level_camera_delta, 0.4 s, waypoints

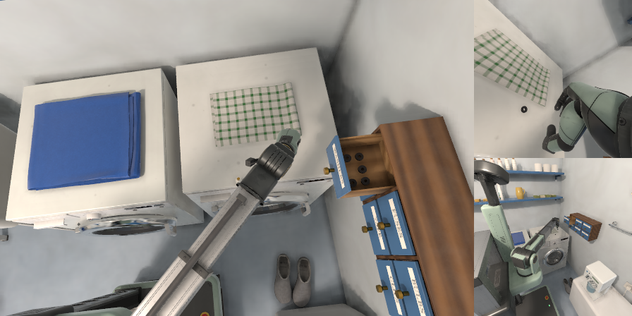R 115 898 316, 27 96 -6, 20 0 98, 19, tips 17 23 106, 17 71 108, 6 43 74, -10 40 66. Camera 1034, -6 95 31, 100 6 0

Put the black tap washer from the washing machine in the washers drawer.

R501586547508514530499i500500500m500500500r500500500
